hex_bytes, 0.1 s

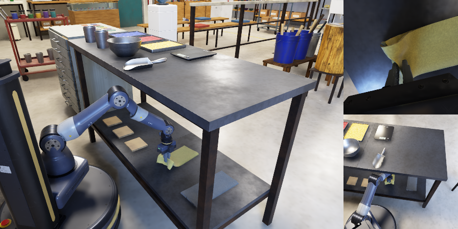R -28 935 1209, 0 100 1, 73 -1 68, 11. Camera 1234, 0 46 89, 100 0 0

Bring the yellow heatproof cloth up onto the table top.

81373F73F7FD80282AF29
